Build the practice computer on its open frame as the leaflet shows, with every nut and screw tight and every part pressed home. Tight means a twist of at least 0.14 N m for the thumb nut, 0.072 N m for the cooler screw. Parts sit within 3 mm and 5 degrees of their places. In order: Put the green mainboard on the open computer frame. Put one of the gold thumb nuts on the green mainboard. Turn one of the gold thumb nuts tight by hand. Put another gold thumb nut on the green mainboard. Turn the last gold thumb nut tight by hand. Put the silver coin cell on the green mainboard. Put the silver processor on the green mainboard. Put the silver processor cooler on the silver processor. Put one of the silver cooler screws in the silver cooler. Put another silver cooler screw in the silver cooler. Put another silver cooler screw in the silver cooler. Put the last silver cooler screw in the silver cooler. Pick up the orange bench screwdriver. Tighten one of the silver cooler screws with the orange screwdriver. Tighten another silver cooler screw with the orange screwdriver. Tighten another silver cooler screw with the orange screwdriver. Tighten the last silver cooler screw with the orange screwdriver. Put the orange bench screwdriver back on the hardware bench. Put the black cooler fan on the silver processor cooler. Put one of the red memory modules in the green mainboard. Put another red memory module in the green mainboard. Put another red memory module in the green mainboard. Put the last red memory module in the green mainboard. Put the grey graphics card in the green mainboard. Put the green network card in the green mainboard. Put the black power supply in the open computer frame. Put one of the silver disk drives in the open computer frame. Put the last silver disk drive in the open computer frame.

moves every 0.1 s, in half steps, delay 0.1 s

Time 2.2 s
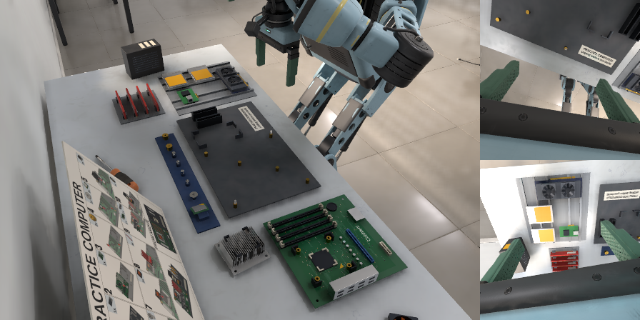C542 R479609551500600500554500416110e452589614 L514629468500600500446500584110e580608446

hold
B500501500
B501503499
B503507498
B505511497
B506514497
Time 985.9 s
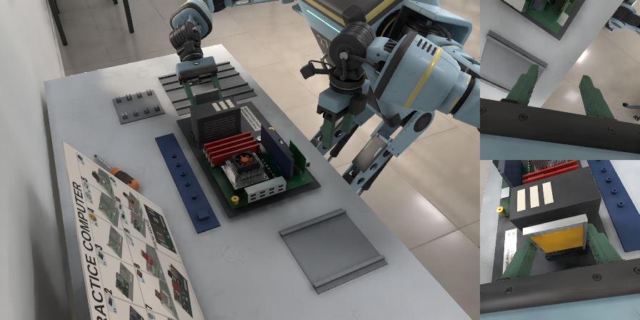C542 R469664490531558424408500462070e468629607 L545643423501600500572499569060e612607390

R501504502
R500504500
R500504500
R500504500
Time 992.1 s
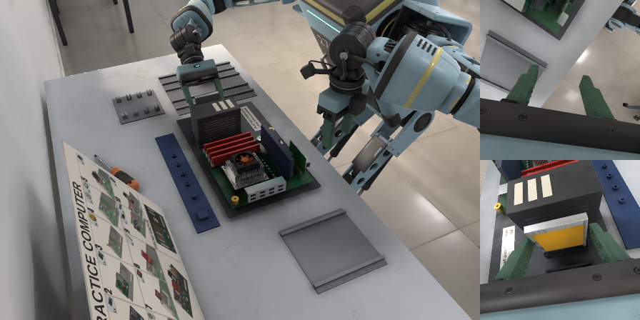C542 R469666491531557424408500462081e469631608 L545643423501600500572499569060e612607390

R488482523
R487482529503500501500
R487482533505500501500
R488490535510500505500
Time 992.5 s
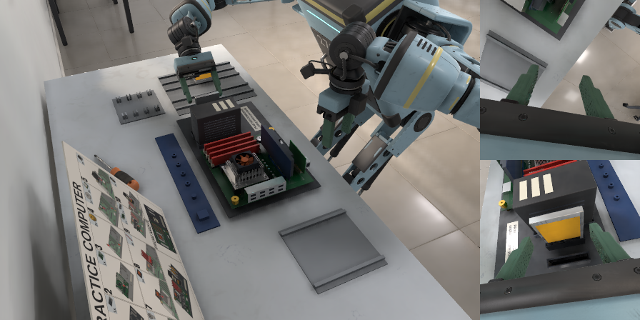C542 R467662497531559425407500462081e470628613 L545643423501600500572499569060e612607390

R491500536517498509500
R494508536522500510500
R497512537525500511500
R497514537528500511500
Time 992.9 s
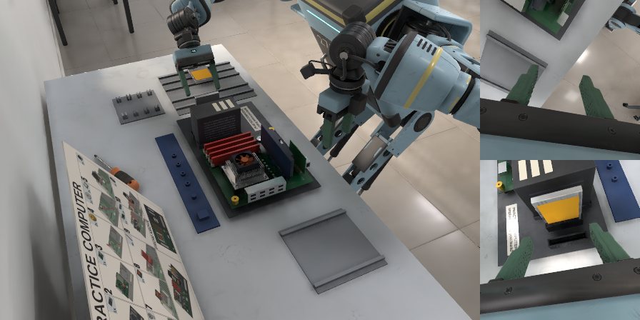C542 R465663505526572436408499462081e470622615 L545643423501600500572499569060e612607390

R495514538528500511500e497466499
R495514538526500512500
R495514538526500512500
R496512535528498511500
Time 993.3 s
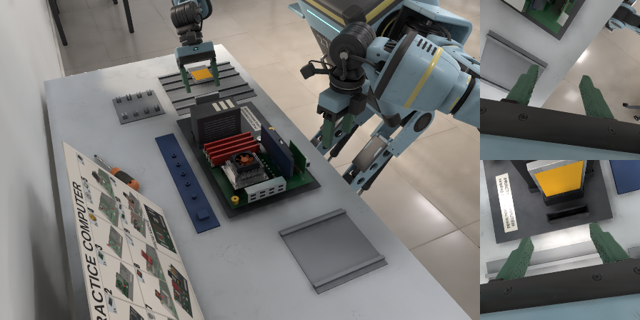C542 R464666514519585452408499462081e470616616 L545643423501600500572499569060e612607390

R497510534528498511500
R497510537528500511500
R495510538526500512500
R495510538526500512500
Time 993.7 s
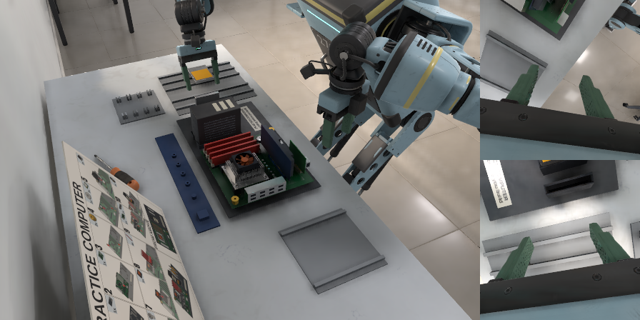C542 R464668522512595470408499461081e469612614 L545643423501600500572499569060e612607390

R497512537528500511500
R497510537528500511500
R496510540526500512500e498478489
R496510540526498512500
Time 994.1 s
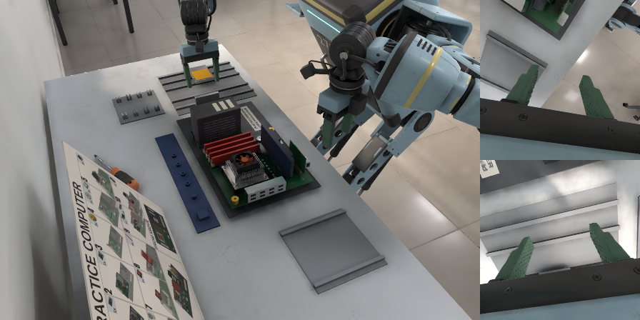C542 R463671530503599490408499461081e469608612 L545643423501600500572499569060e612607390

R495508538528498511500
R495508538528500511500
R495508538526500512500
R497508537526500512500
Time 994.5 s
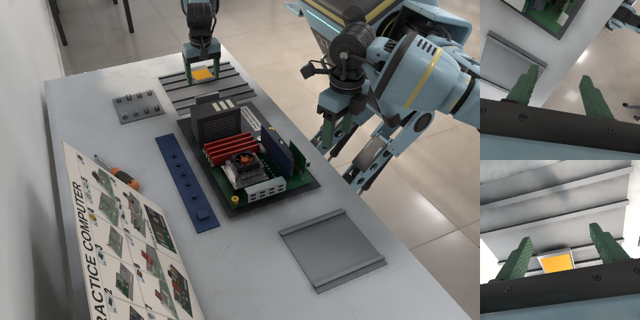C542 R462673539494599511408499460081e468605609 L545643423501600500572499569060e612607390

R497508537528500511500
R495508538528500511500
R494506536526500512500
R496506535526500512500
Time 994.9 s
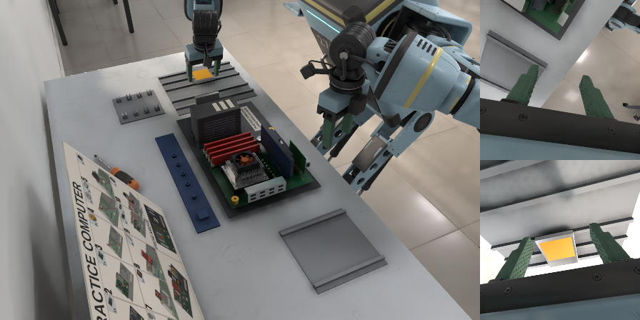C542 R461674547486594531408499460081e467604605 L545643423501600500572499569060e612607390

R496506535525500511500
R498506532522498510500e498492480
R499504526520500509500
R499502522516500507500
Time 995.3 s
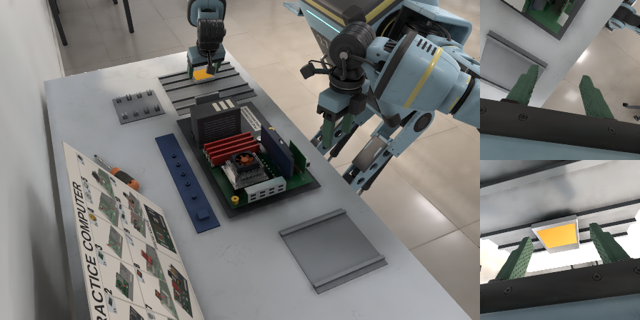C542 R461675554479586546409499460081e467603601 L545643423501600500572499569060e612607390

R497502518513500506500
R498502513509500504500
R501500509505500501500
R500500504503500501500
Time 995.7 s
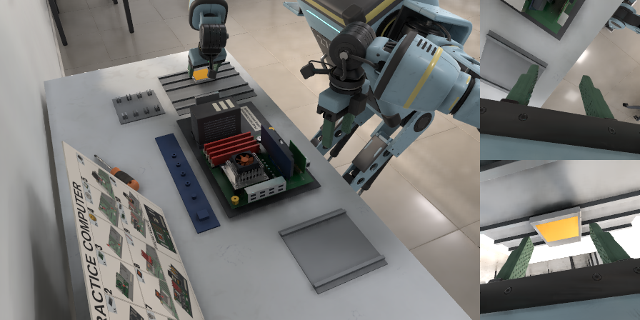C542 R460676557477582552409500459081e466603600 L545643423501600500572499569060e612607390

hold
hold
R498502501
R499504503
R499508505
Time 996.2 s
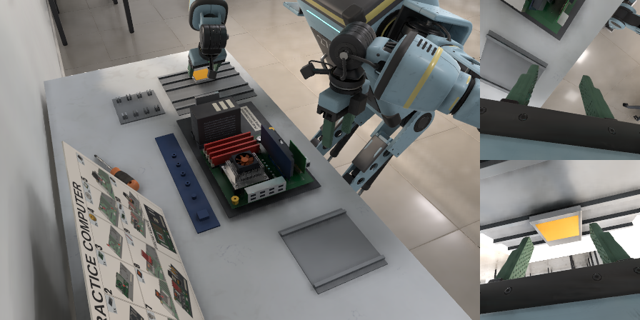C542 R460676558476582553409500460081e466603600 L545643423501600500572499569060e612607390

R497512507
R496516509
R496516509500502500503
R495514508
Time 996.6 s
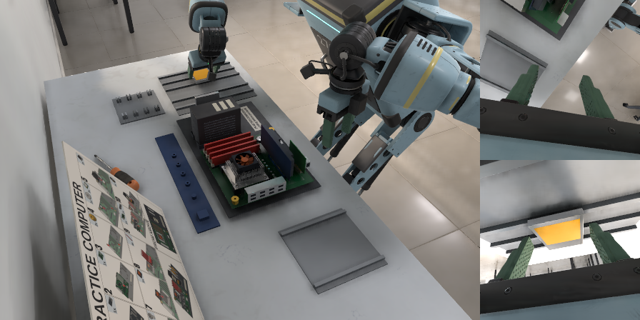C542 R459679559477582553408500460084e466605601 L545643423501600500572499569060e612607390

R497512507500500500496
R499508505
R499506503
hold
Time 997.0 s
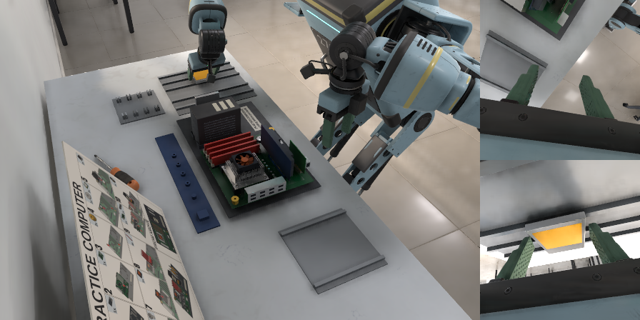C542 R459681560477582553408500460080e466606602 L545643423501600500572499569060e612607390

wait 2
R500500500
R498502501
R499502503500500500503
R499504503
R499504503500500500496
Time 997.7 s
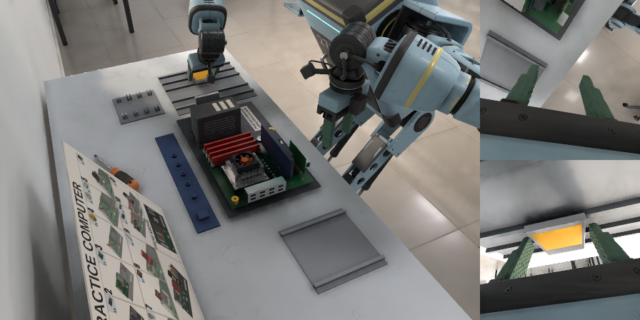C542 R459682561477582553408500460083e466607602 L545643423501600500572499569060e612607390

R498506504
hold
R499504503
hold
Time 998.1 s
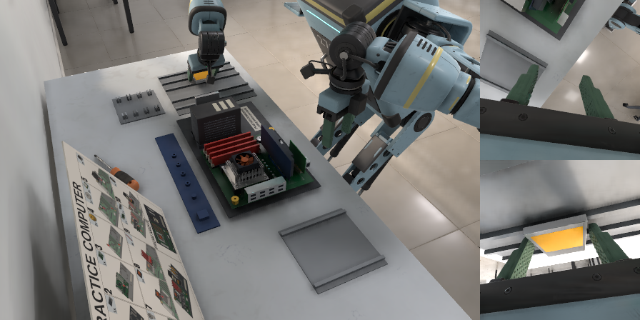C542 R458683561477582553408500460079e466607603 L545643423501600500572499569060e612607390

hold
hold
R500500500500500500480
hold
hold
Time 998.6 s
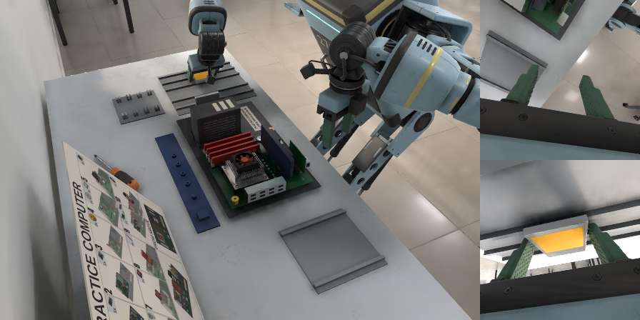C542 R458683562477582553408500460070e467607603 L545643423501600500572499569060e612607390

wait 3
R500498500
R500496500
R500494500
R500492500
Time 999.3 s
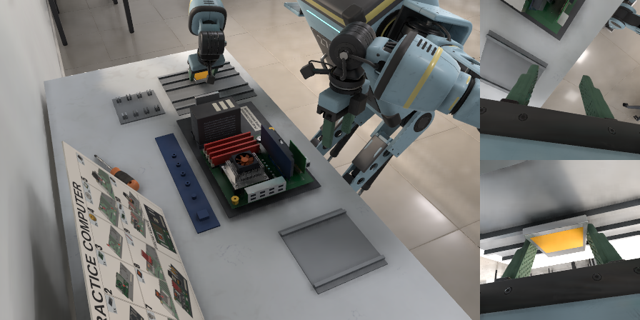C542 R458682562477582553408500460070e467607603 L545643423501600500572499569060e612607390

R500490500
R500490500
R500490500
R500488500
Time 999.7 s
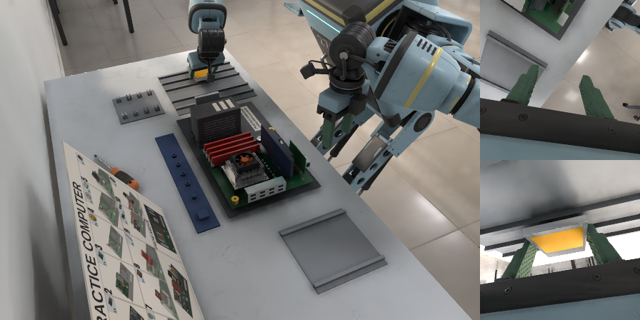C542 R458680562477582553408500460070e467606604 L545643423501600500572499569060e612607390

R500488500
R500488500
R499490498
R499494498
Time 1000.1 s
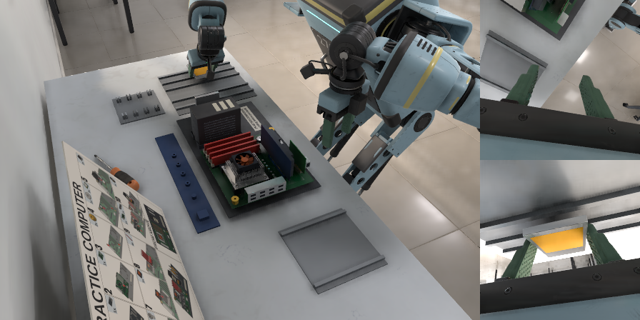C542 R458678562477582553408500460070e467605604 L545643423501600500572499569060e612607390

R499496498
R500496500
hold
hold
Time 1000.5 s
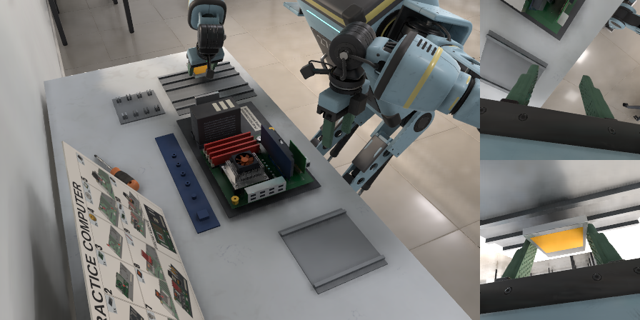C542 R458677561477582553408500460070e467604604 L545643423501600500572499569060e612607390

hold
R502498499
R502492499
R501486497
R501482497
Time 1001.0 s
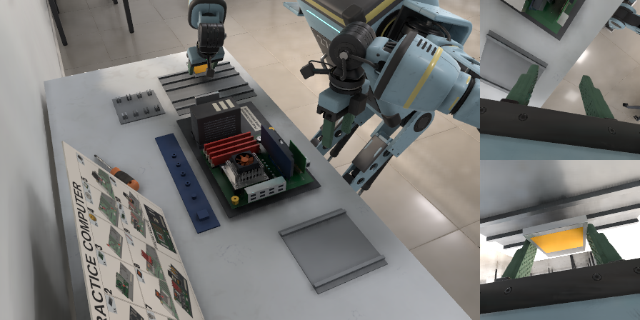C542 R458676561477582553408500460070e467604604 L545643423501600500572499569060e612607390

R502476496e503480501
R502470496e504468495
R501470495499500498500e506462494
R501472490493500497500
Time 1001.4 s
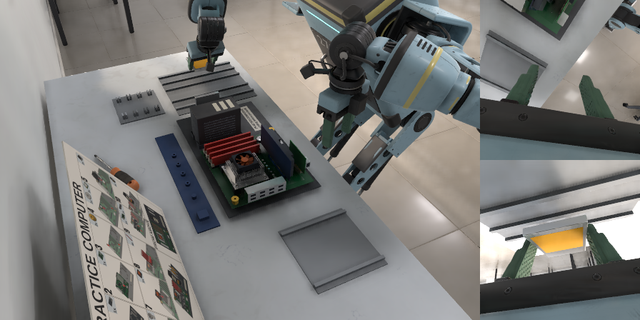C542 R459670560477582552408500460070e468598603 L545643423500600500572499569060e612607390

R502480487490500495500
R501488483487500494500
R499494479484502493500
R501498478481502493500
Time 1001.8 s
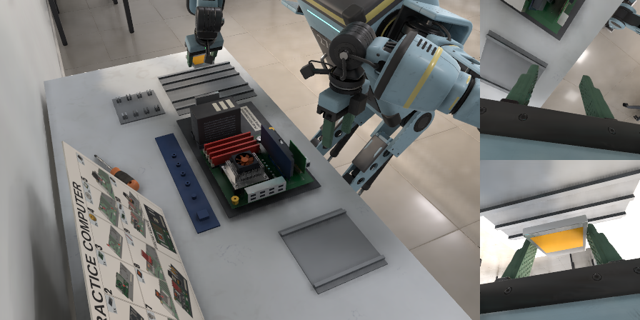C542 R459667556481588544408500460070e469596606 L545643423501600500572499569060e612607390

R503500477480500491500
R503498477481500493500
R502496476481500493500
R502496476480500491500
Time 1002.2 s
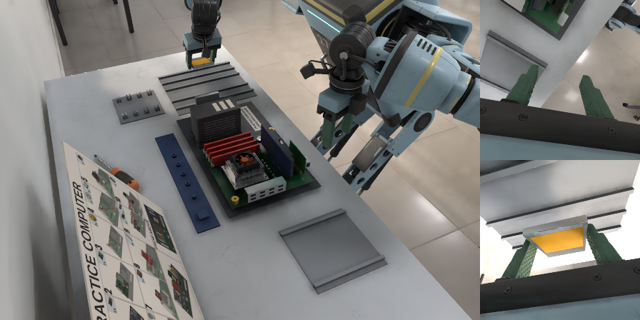C542 R459666551487594531408500461070e469597610 L545643423501600500572499569060e613607390

R503496477480500491500
R503496477481500493500
R503496477481500493500
R502496476481500493500
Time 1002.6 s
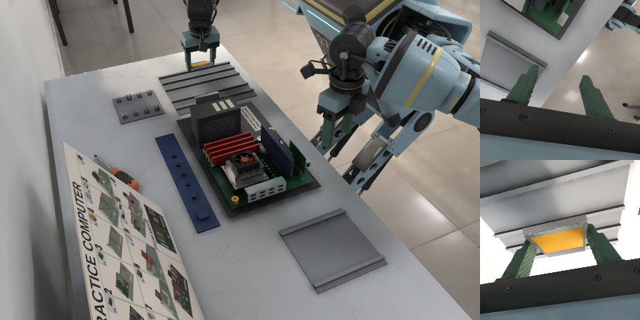C542 R460666546493598517408500461070e470599613 L545643423501600500572499569060e613607390

R502494476480500491500
R502494476480500491500
R502496476481500493500
R502496476483500491500
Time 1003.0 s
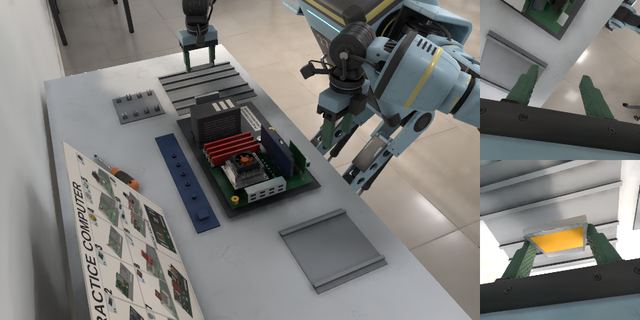C542 R460665541499600502408500461070e471601615 L545643423501600500572499569060e613607390

R502494476481500493500
R502496476480500491500
R502496476480500491500
R503494475481500493500
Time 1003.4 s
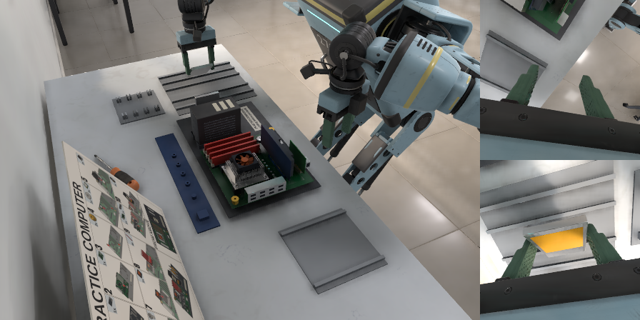C542 R460664535505599488408500461070e471604618 L545643423501600500572499569060e613607390

R503494475481500493500
R502492476480500491500
R503492477480500491500
R503492477481500493500
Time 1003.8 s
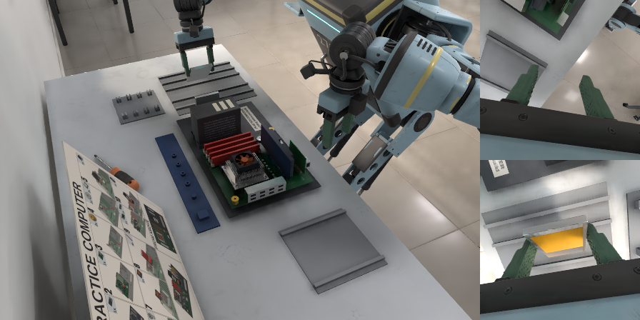C542 R461662530511596474408500461070e472607620 L545643423501600500572499569060e613607390

R503492477481500493500
R503492477480500491500
R503494477480500491500
R502492476481500493500
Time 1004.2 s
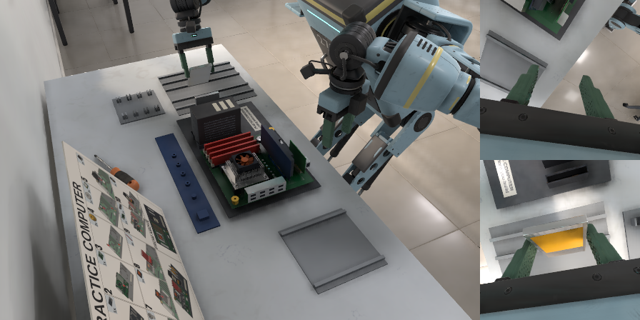C542 R462660524518589459408500460070e472610621 L545643423501600500572499569060e613607390

R502492476481500493500
R502492476480500491500
R503492477480500491500
R503492477481500493500
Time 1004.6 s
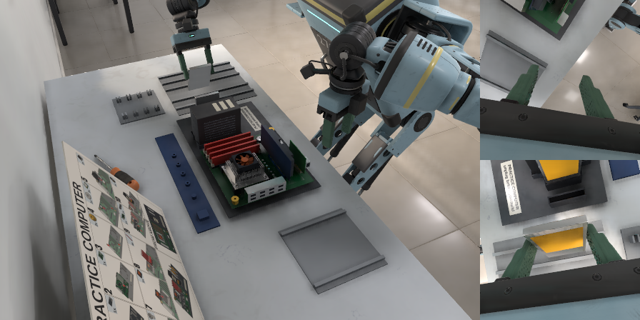C542 R462659520523582448408500460070e472613622 L545643423501600500572499569060e613607390

R503492477481500493500e501510502
R503494477480500491500
R501492478480500491500
R501490478481500493500
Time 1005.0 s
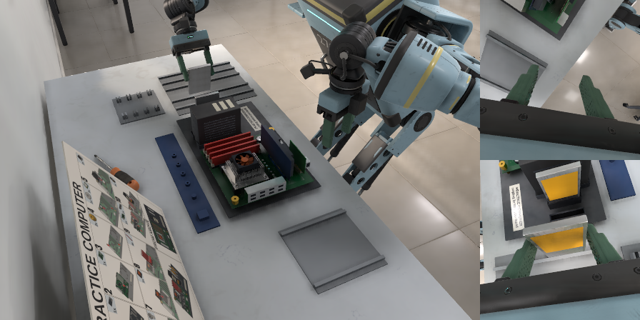C542 R462657514528572437408500460070e472617622 L545643423501600500572499569060e613607390

R502488476481500493500
R502490476482500490500
R505494474483500491500
R507498470487500494500
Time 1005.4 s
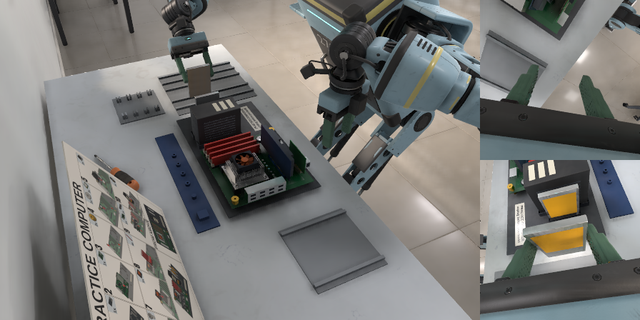C542 R463655509532561427408500460070e472621621 L545643423501600500572499569060e613607390

R511502468493500497500
R511504468497500499500
R511506468497500499500
R507508473
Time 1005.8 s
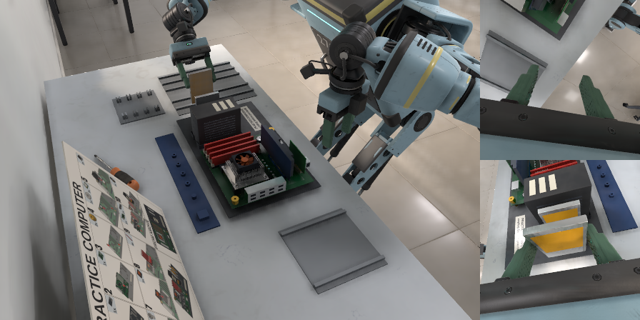C542 R465656502533558425408500460070e470623616 L545643423501600500572499569060e613607390

R505510481
R503512489
R501510495
R502508499
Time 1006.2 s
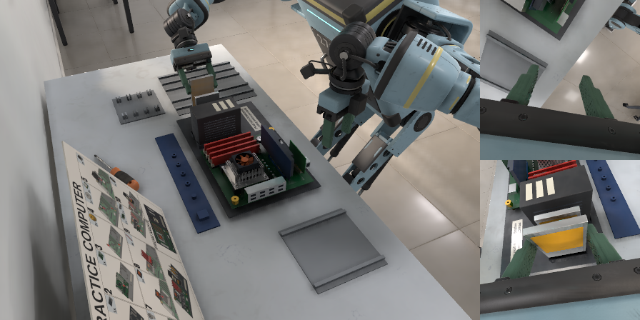C542 R465659499533558425408500460070e470624614 L545643423501600500572499569060e613607390

hold
hold
hold
R498500501
R497500499
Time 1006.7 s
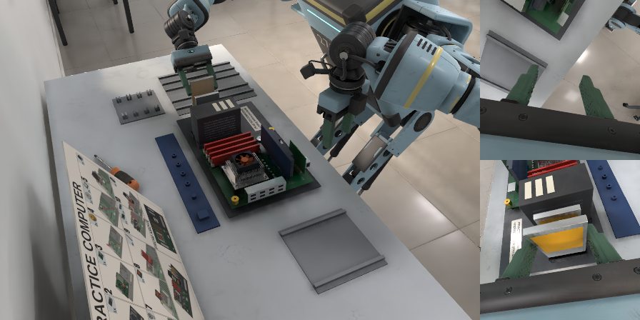C542 R466659499533558425408500460070e470625614 L545643423501600500572499569060e613607390

R497502499e497492499
hold
R500502500
R500502500
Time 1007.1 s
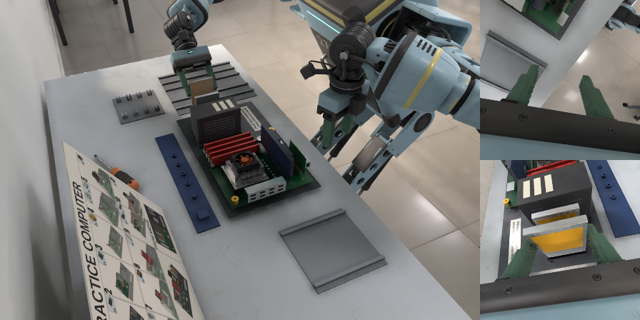C542 R465660499533558425408500460070e469624614 L545643423501600500572499569060e612608390

R498506501
R499506503
R501504502
R500504500
